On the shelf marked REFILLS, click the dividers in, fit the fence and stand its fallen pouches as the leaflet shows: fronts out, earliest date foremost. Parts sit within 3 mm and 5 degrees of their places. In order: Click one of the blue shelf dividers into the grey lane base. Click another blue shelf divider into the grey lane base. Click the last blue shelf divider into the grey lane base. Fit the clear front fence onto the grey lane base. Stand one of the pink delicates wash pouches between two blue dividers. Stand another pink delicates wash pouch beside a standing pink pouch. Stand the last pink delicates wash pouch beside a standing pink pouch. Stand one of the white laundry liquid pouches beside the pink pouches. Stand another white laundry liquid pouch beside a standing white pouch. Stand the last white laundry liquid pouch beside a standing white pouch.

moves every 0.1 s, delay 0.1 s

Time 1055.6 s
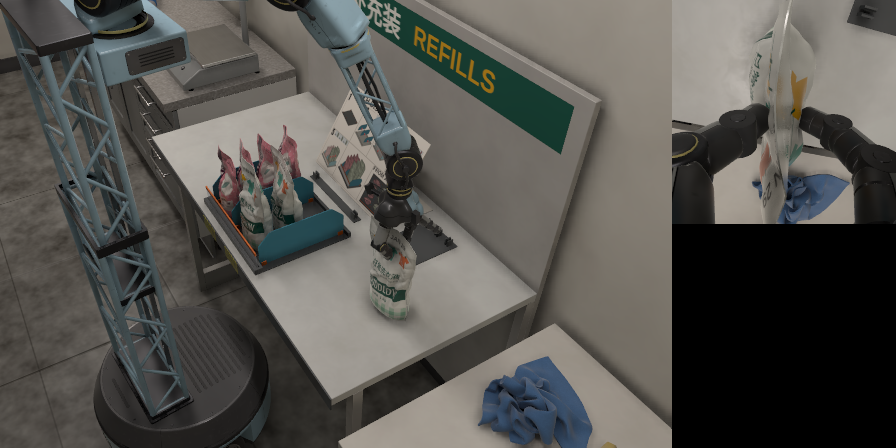C541 R534775538500600501575499566017t500479676i530622659m500519678r470622659e478604538

Rt500515494i500492506r500492506
Ri500492506m500479491r500492506
Rt500513495i500492505r500492505
Ri500492505r500492505
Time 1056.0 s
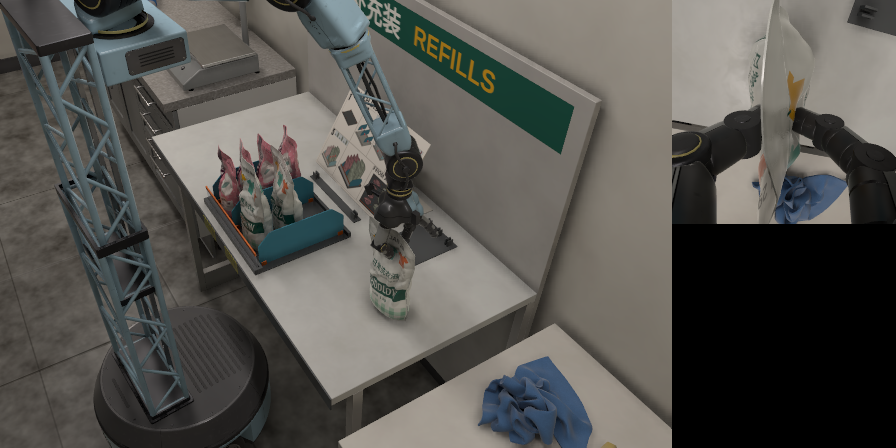C541 R534775538500600501575499566007t500483675i530612667m500513677r470612667e478604538

Rt500513495i500492505r500492505
Ri500492505m500480491r500492505
Ri500492504r500493504
Ri500492504r500496502
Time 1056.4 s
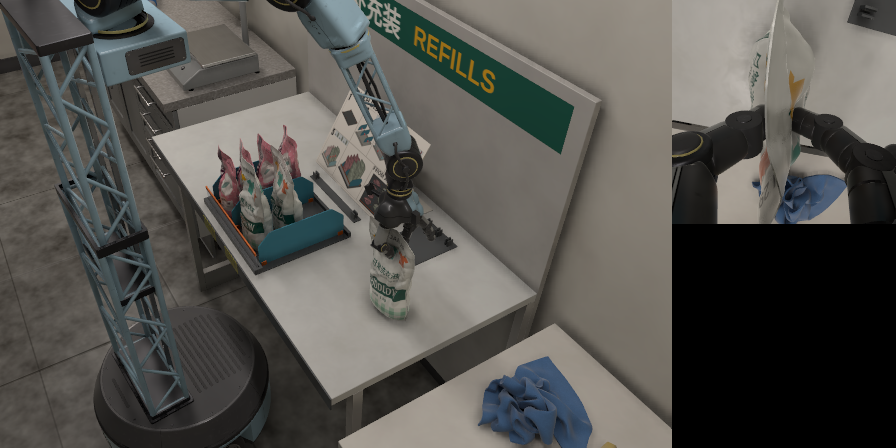C541 R534775538500600501575499566005t500484674i530602673m500512677r470602674e478604538

Rt500513495i500494503
Rr500498500
Rr500498501
R499498500m500480491r500497501
Rr500497501
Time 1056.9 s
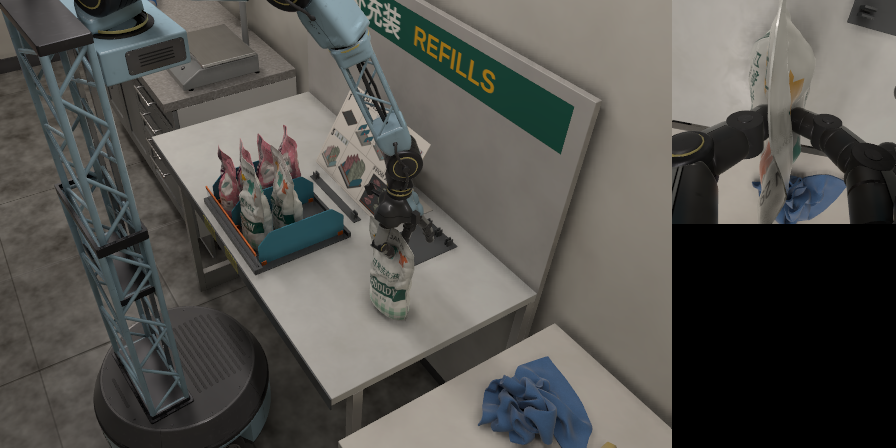C541 R534775538500600501575499566004t500485675i530595676m500512677r470598675e478604538

hold
Rt500513495
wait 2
Rm500480490
Rt500513494
R500498500
R500495500
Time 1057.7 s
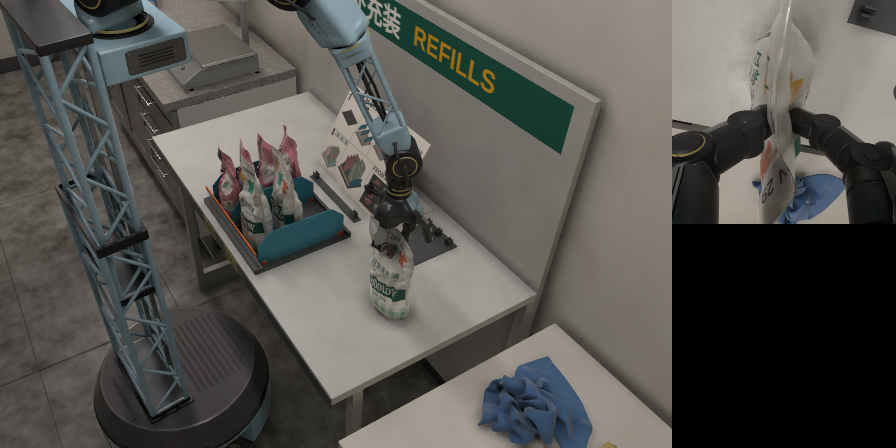C541 R534775538500600501575499566002t500485675i530595676m500510677r470594676e478604538

R500492500
R499486500
R499481501
R499476500t500514494
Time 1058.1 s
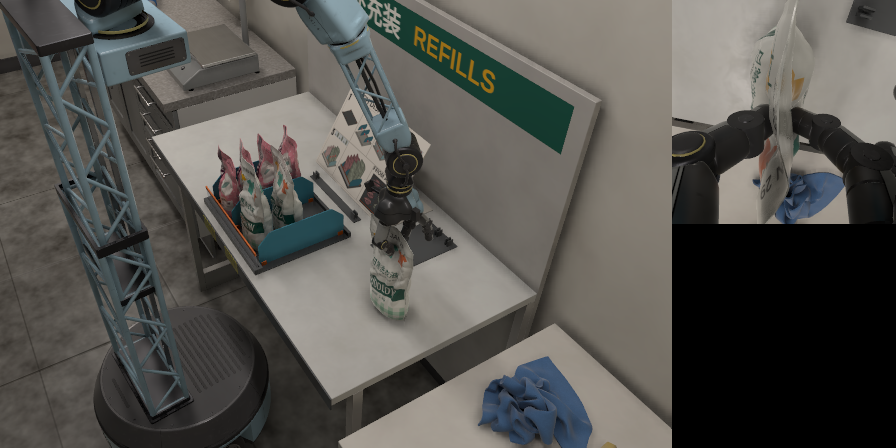C541 R534772537500600501575499566002t500485675i530595676m500510677r470594676e478602538

R499474501
R498461505499501501500
R494452511499502502500
R491447517499503502500
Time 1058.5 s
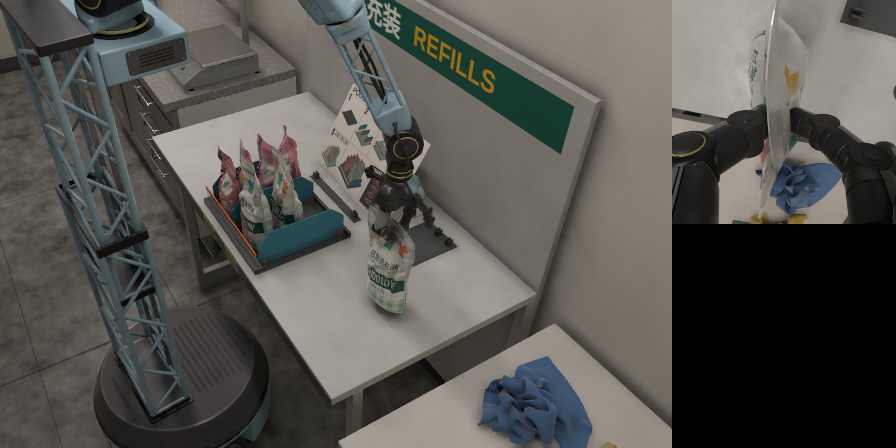C541 R533760539500600500575500566002t500484675i530595676m500510677r470594676e475593539

R486449522499503503500
R483449528499503503500
R480451533498502503500
R476459540498502503500
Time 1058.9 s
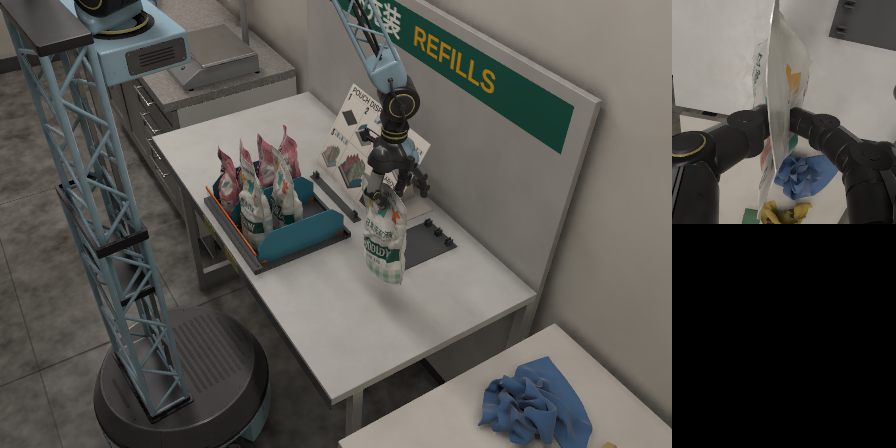C541 R528741548497600499578503563002t500484675i530595676m500510677r470594676e471574547

R474469545499503503500
R472483547499503503500
R472492548499502503500
R471498550499502503500
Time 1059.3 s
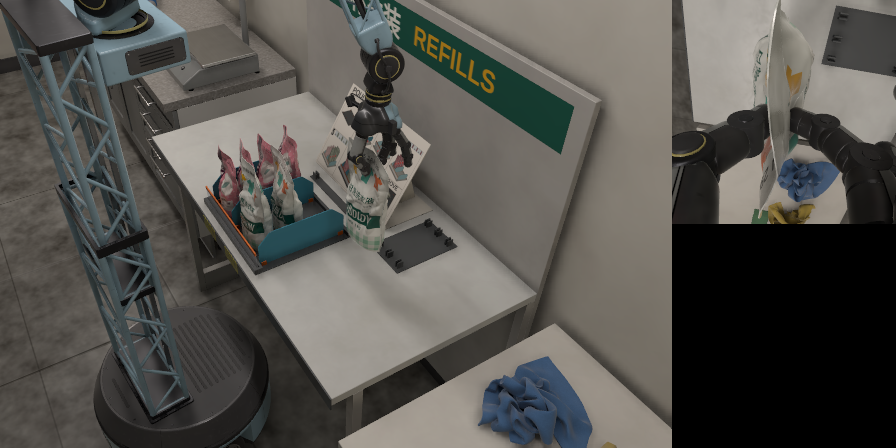C541 R517731566495600497580506560002t500484675i530595676m500510677r470594676e468559562

R472498550499503502500
R471498550498503503500e503492540
R471497548498503503500
R471498549499502503500
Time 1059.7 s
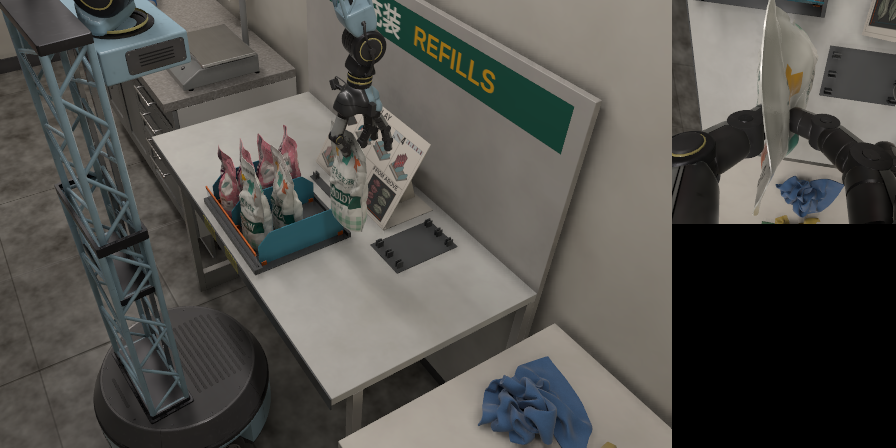C541 R506731586491600495582510556002t500484675i530595676m500510677r470594676e470555579

R470498549499502502500
R470497550499502502500
R472497549499503502500
R475498544499503502500
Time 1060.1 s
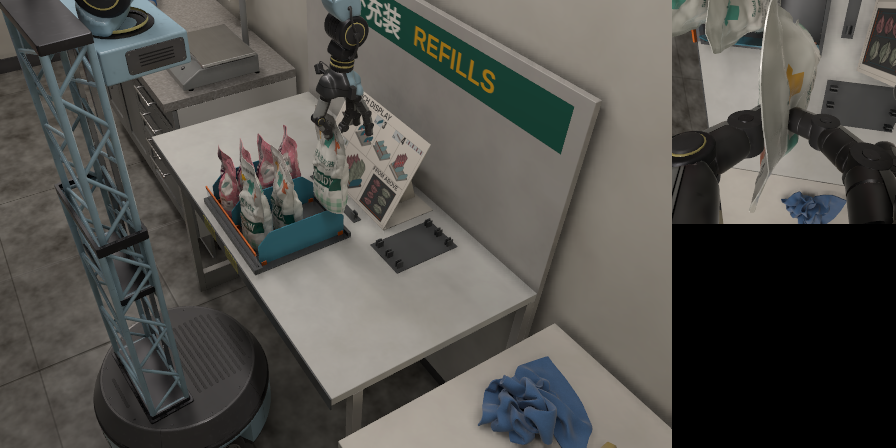C541 R495732606489599494584512554002t500485675i530595676m500510677r470594676e470552596

R477499537499502503500m500480490
R481498531499501502500
R483497525
R486496519t500514494
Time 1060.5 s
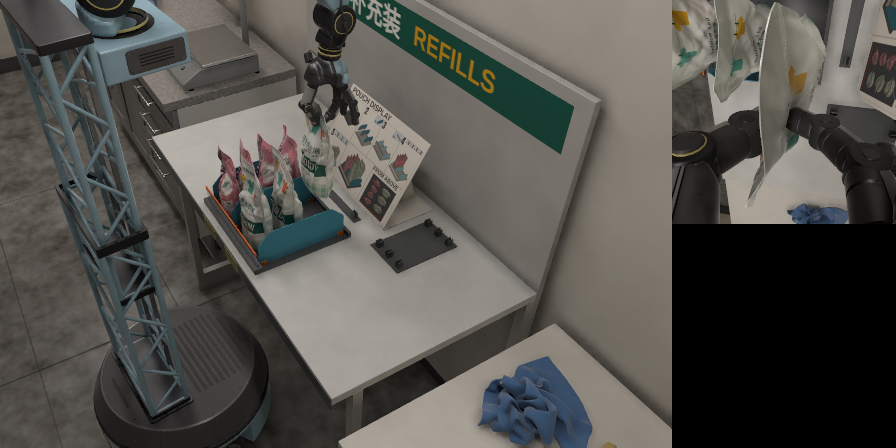C541 R486732621487599492585515551001t500486675i530595676m500510677r470594676e469552610

R490497513
R495504507m500479490
R498513502
R500525499
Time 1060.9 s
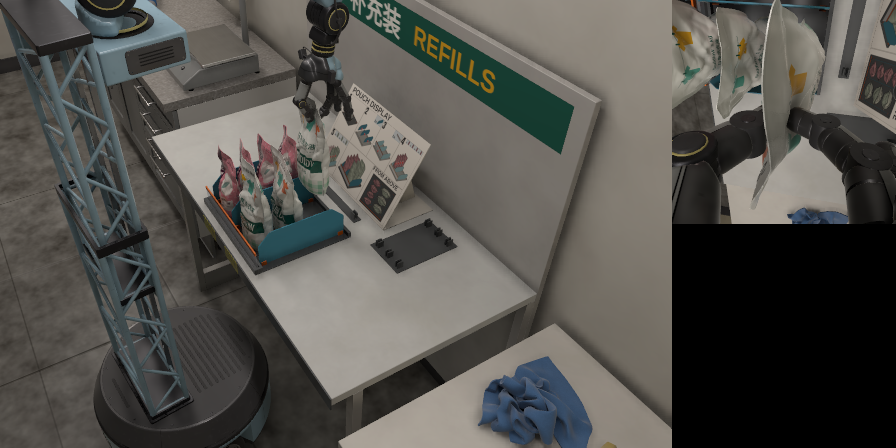C541 R483734626487599492585515551001t500487675i530595676m500511677r470594676e468552616

R501534499t500513494
R501539499m500478489
R500539499
R499537499
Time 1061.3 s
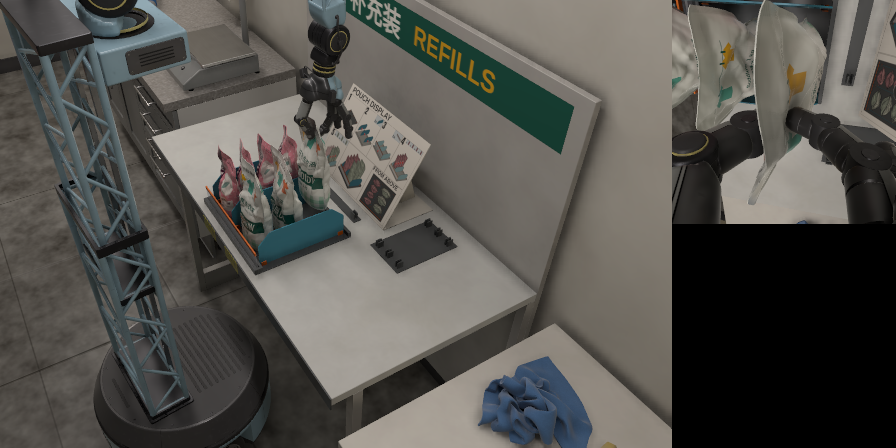C541 R483749625486599492585516551000t500487675i530595676m500511678r470594676e476564620

R497534498t500513494
R496528498
R495521497
R495516497
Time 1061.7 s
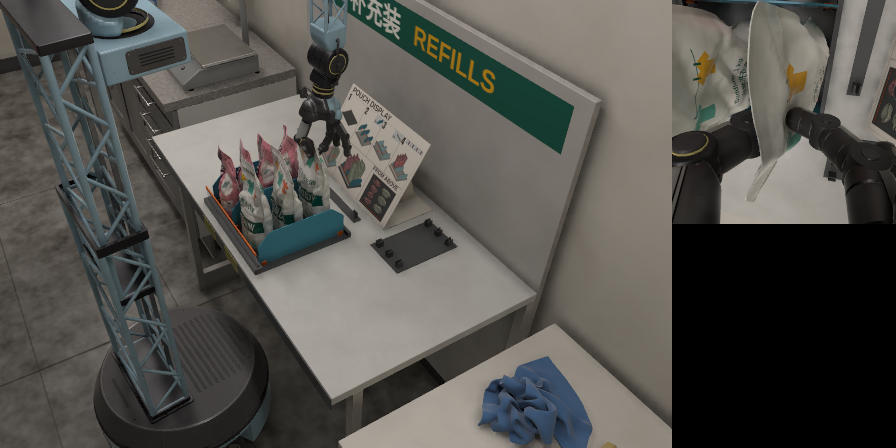C541 R482763625486599492585516551001t500487675i530595676m500511678r470594676e483578625

R494513496
R495511497
R496508498
hold
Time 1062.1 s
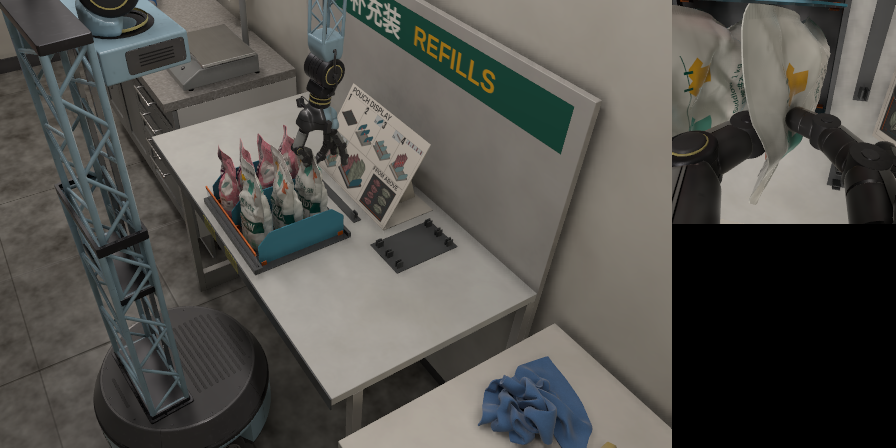C541 R480769624486599492585516551002t500487675i530595676m500512678r470594676e485584628

R499502499m500476488
hold
hold
hold
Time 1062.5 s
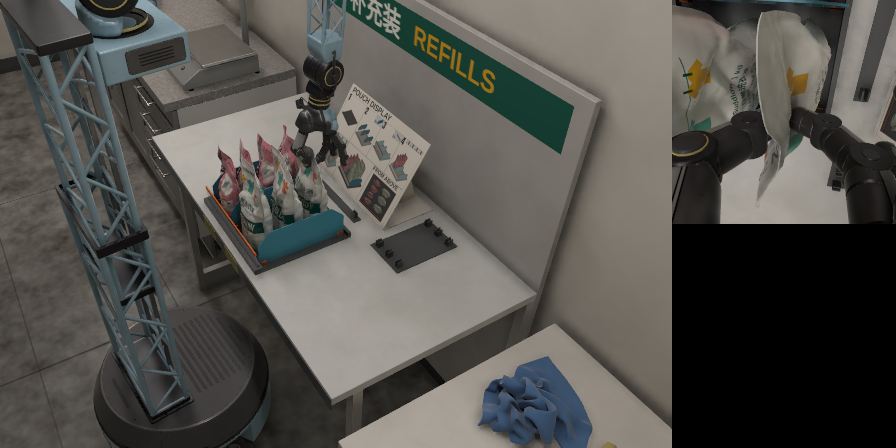C541 R480770623486599493585515551000t500488674i530595676m500512678r470594676e486585628

hold
hold
R500504500t500511496r500501500
R502504501t500504498i500509495m500486492r500509496
R502502501t500491501i500517491m500503498r500520489
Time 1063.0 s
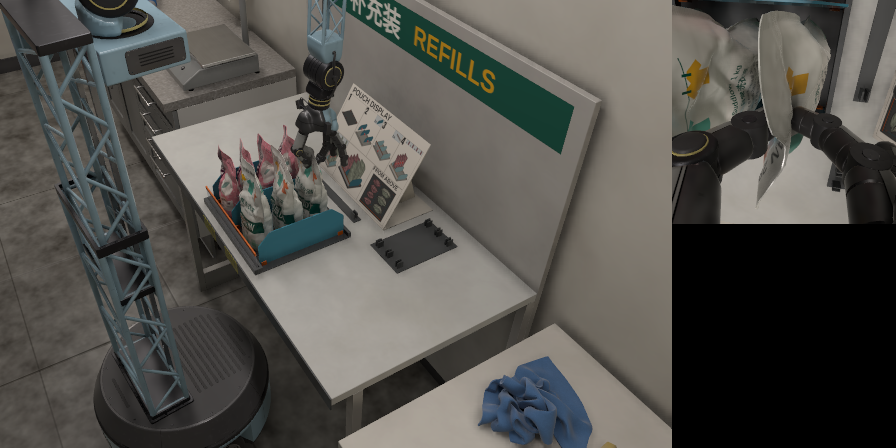C541 R480770624486599493585515551000t500489674i530595676m500512678r470596676e486586628

R502500500t500483502i500522487m500513500r500523485
R500496500t500483502i500521485m500516501r500520486
R500490500t500486501i500512491m500514501r500512490
R500478500t500495500i500507494m500507500
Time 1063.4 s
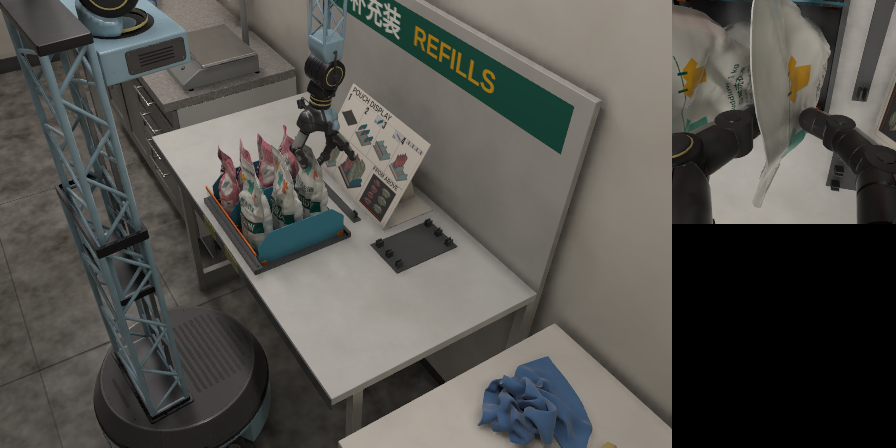C541 R481769624486599493585515551028t500473676i530620661m500525678r470621660e486585628

R500467499t500499500m500501500
R500456500m500498500
R499450499t500501500i500501499
R500449491t500501500
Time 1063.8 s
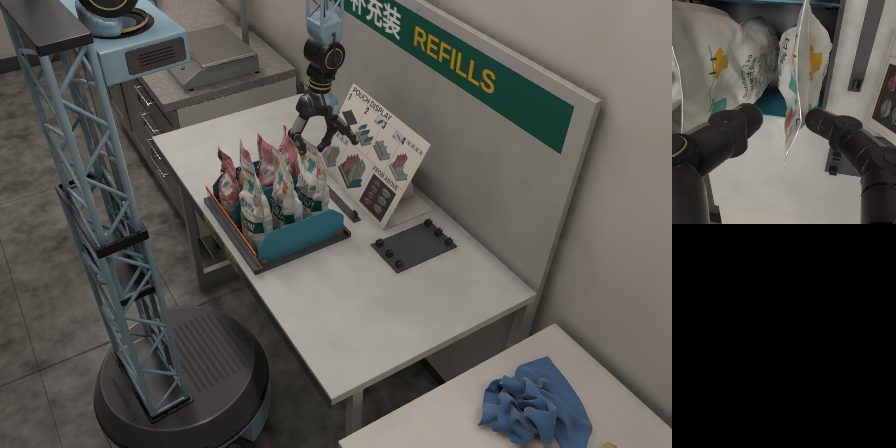C541 R481755624487599493585515551034t500470676i530624658m500528678r470624657e481574625

R501454481m500499500e479458465
R504465466e485469457
R506475453e491478452
R508481446i500502498e493484450
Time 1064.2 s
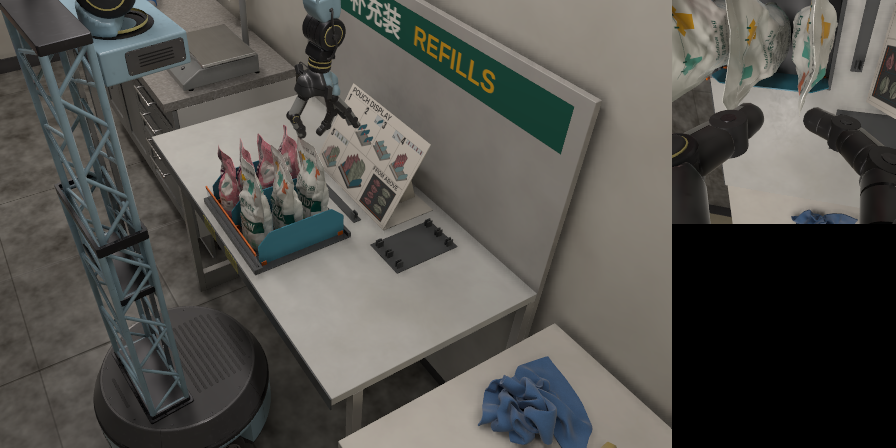C541 R482738614487599493585515551033t500471676i530623658m500527678r470624657e472557613

R507484446e492487452
R506486453e491489459
R504488462e492491468
R503492475e494494479
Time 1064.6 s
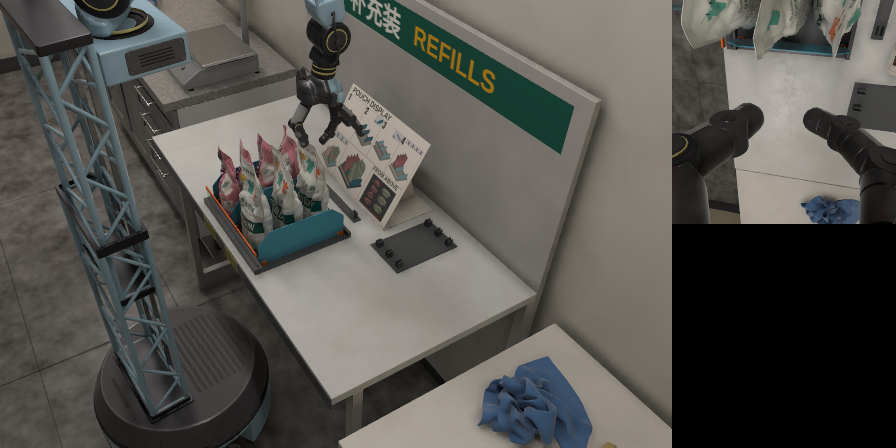C541 R484732594487599493585515551033t500471676i530623659m500527678r470624657e468551594

R503495485
hold
R500499498
hold
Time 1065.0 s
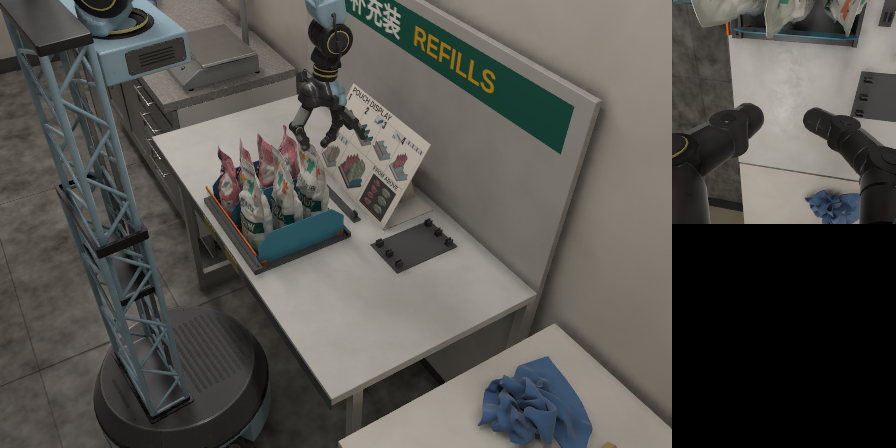C541 R485730588486599493585515551033t500471676i530623659m500527678r470624657e466549588

R500500500
hold
hold
hold
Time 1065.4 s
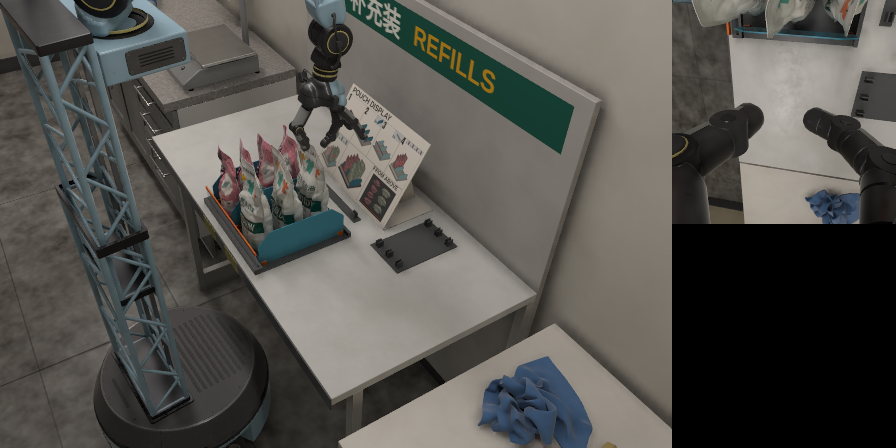C541 R485730588486599493585516551033t500471676i530623659m500527678r470624657e466549588

R500501500
hold
hold
hold
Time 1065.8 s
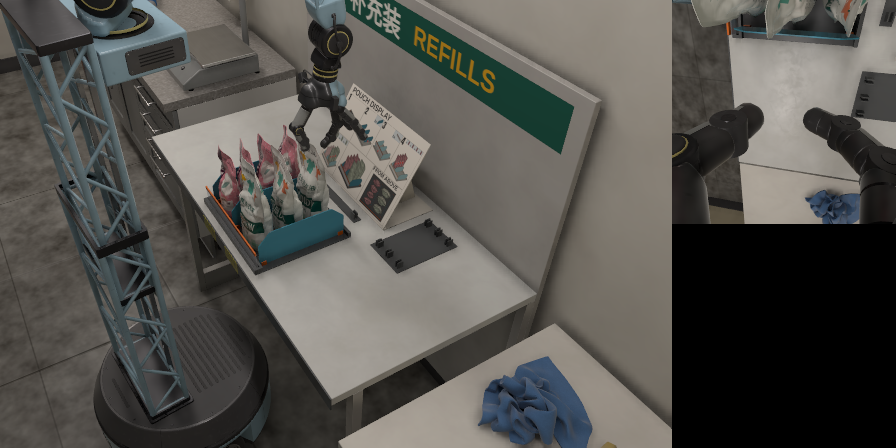C541 R485730588486599493585516551033t500471676i530623659m500527678r470624657e467549588

hold
Rt500498501i500501498m500502501r500499501
Rt500484506i500494505m500516505r500492507
Rt500461506i500484511m500533505r500480515
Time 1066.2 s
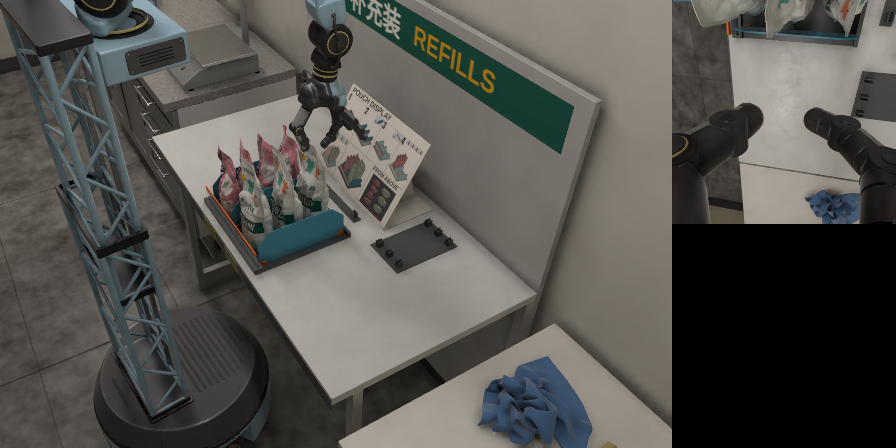C541 R485730588486599493585516551035t500470676i530621660m500528679r470624657e467549588

Rt500447501i500477514m500551500r500472518
Rt500452495i500482510m500547495r500474514
Rt500472494i500492503
Rt500484495
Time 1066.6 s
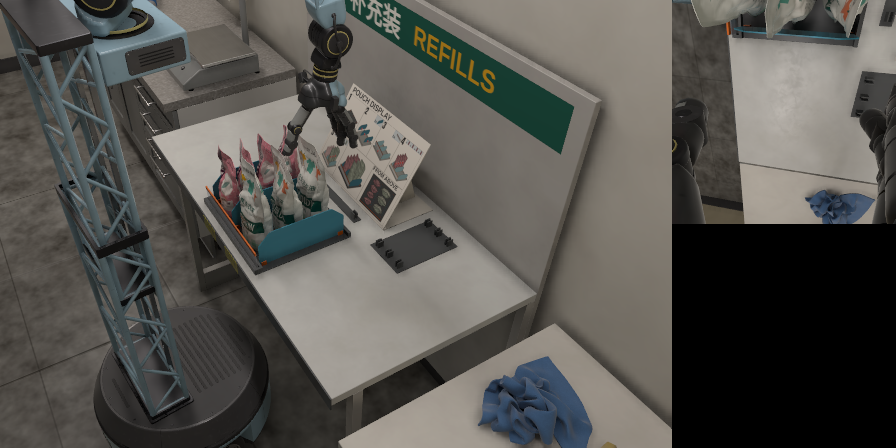C541 R485730588486599493585516551143t500417680i530592679m500583680r470594676e467549588

Rt500492497m500505499r500498501
Rt500496498
Rt500499499i500506496
Ri500506496
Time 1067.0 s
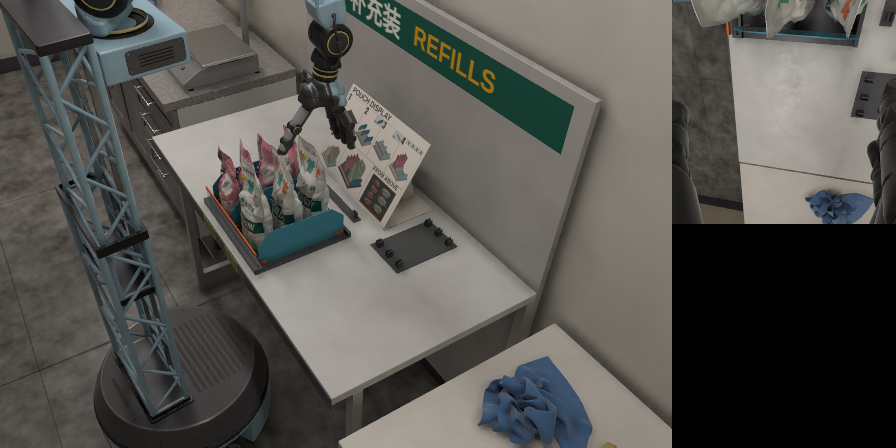C541 R485730588486599493585516551152t500408676i530589681m500591678r470591678e467549588

Ri500506496
Ri500506496
Ri500506496
Ri500506496
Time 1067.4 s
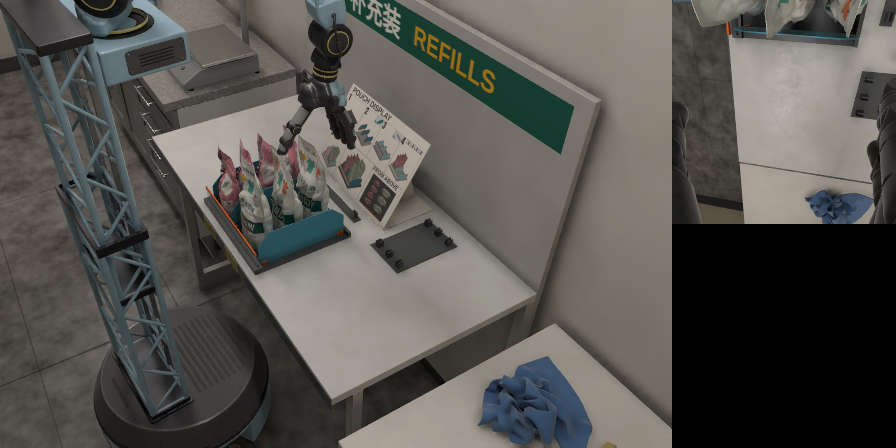C541 R485730588486599493585516551152t500407676i530589681m500591678r470590678e467549588

Ri500506496
Ri500506496
Ri500506496
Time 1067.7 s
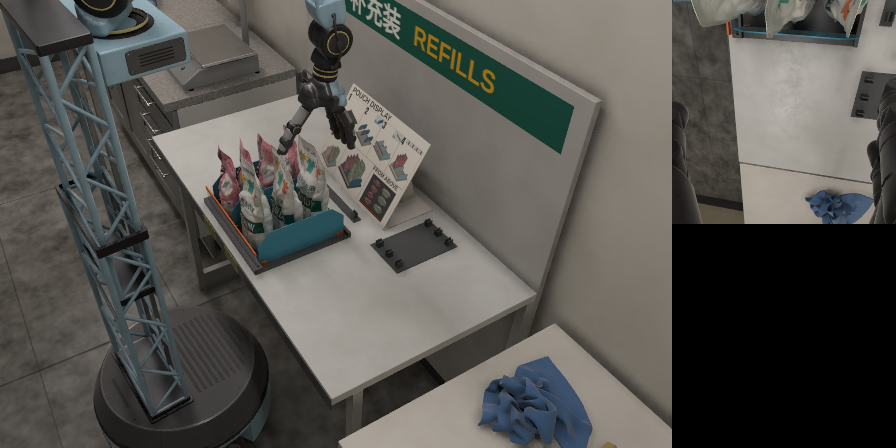C541 R485730588486599493585516551152t500407676i530589681m500591678r470590678e467549588

Ri500506496
Ri500506496
Ri500506496
Ri500506496
Ri500506496
Ri500506496
Ri500506496
Ri500506496
Ri500506496
Ri500506496
Ri500506496
Ri500506496
Ri500506496
Ri500506496
Ri500506496
Ri500506496
Ri500506496
Ri500506496
Ri500506496
Ri500506496
Ri500506496
Ri500506496
Ri500506496
Ri500506496
Ri500506496
Ri500506496
Ri500506496
Ri500506496
Ri500506496
Ri500506496
Ri500506496
Ri500506496
Ri500506496
Ri500506496
Ri500506496
Ri500506496
Ri500506496
Ri500506496
Ri500506496
Ri500506496
Ri500506496
Ri500506496
Ri500506496
Ri500506496
Ri500506496
Ri500506496
Ri500506496
Ri500506496
Ri500506496
Ri500506496
Ri500506496
Ri500506496
Ri500506496
Ri500506496
Ri500506496
Ri500506496
Ri500506496
Ri500506496
Ri500506496
Ri500506496
Ri500506496
Ri500506496
Ri500506496
Ri500506496
Ri500506496
Ri500506496
Ri500506496
Ri500507496
Ri500506496
Ri500507496
Ri500506496
Ri500507496
Ri500506496
Ri500507496
Ri500506496
Ri500507496
Ri500506496
Ri500507496
Ri500506496
Ri500507496
Ri500506496
Ri500507496
Ri500506496
Ri500507496
Ri500506496
Ri500507496
Ri500506496
Ri500507496
Ri500506496
Ri500507496
Ri500506496
Ri500507496
Ri500506496
Ri500507496
Ri500506496
Ri500507496
Ri500506496
Ri500507496
Ri500506496
Ri500507496
Ri500506496
Ri500507496
Ri500506496
Ri500507496
Ri500506496
Ri500507496
Ri500506496
Ri500507496
Ri500506496
Ri500507496
Ri500506496
Ri500507496
Ri500506496
Ri500507496
Ri500506496
Ri500507496
Ri500506496
Ri500507496
Ri500506496
Ri500507496
Ri500506496
Ri500507496
Ri500506496
Ri500507496
Ri500506496
Ri500507496
Ri500506496
Ri500507496
Ri500506496
Ri500507496
Ri500506496
Ri500507496
Ri500506496
Ri500507496
Ri500506496
Ri500507496
Ri500506496
Ri500507496
Ri500506496
Ri500507496
Ri500506496
done
